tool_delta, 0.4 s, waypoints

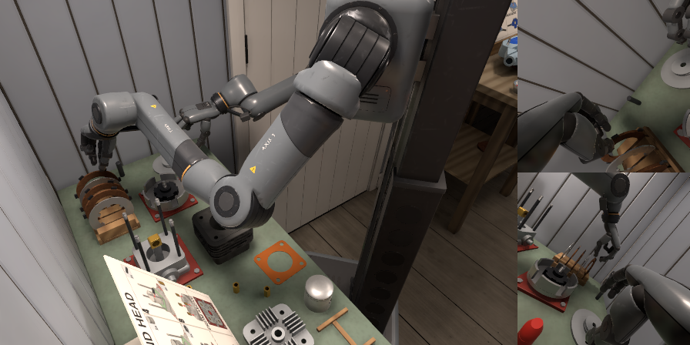R -222 654 876, -45 87 -21, -79 -50 -35, 64, tips 17 6 124, 27 86 125, 6 87 125, -13 40 67. L -409 606 733, -29 94 -19, 56 0 -83, 12, tips 17 -33 123, 25 -61 124, 6 -61 124, -13 -40 67. Base. Camera 743, -1 66 75, 100 2 0

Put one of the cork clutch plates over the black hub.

R500500500500500500501t500499500i500500500r500501499 L514501511501478500501t500500500i500500500m500500500r500500500 B500500500
